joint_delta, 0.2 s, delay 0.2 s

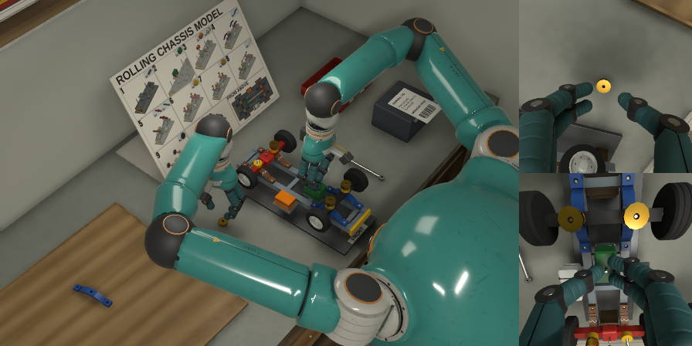R joints 118 53 -71 119 104 -91 -3, 390 -53 111, 1 1 -100, -8 100 0, 4, tips 0 -11 145, 12 10 147, -12 11 147. L joints 118 58 -86 97 -78 83 82, 520 123 64, 0 0 -100, 95 32 0, 29, tips 0 24 146, 12 -23 147, -12 -23 146. Torso joints 406. Base. Camera -257 808 1315, 46 -49 -74, -73 -68 -1

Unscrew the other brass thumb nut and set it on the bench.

R484497488503484511499510t500495503i500507503m500501500 L549481530456543566350501t500500500m500500500 T502 B500500500
